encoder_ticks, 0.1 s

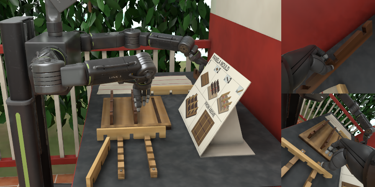R joints 121 74 -118 104 133 -77 -73, 420 -292 936, 0 0 -100, -12 99 0, 28, tips 13 19 105, 18 59 106, 3 59 106, -11 60 102, -23 62 92. L joints 92 27 -96 53 70 -56 45, 737 224 885, 3 -2 -100, -98 -18 -2, 7, tips 13 -29 104, 17 -50 105, 4 -48 105, -10 -46 102, -23 -46 92. Torso joints 608. Base. Camera 480 -1431 1392, -4 94 -34, 100 4 -1
3427,2890,701,3236,3564,1170,1218,28,13,19,105,18,59,106,3,59,106,-11,60,102,-23,62,92,3094,2354,955,2647,2842,1410,2556,7,13,-29,104,17,-50,105,4,-48,105,-10,-46,102,-23,-46,92,608,0,0,2048

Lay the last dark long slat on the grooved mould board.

3429,2890,702,3236,3565,1168,1219,28,13,19,105,18,59,106,3,59,106,-11,61,102,-23,61,92,3136,2493,962,2864,2847,1402,2571,0,13,-45,98,17,-39,101,4,-43,103,-10,-45,101,-24,-46,92,607,0,0,2048
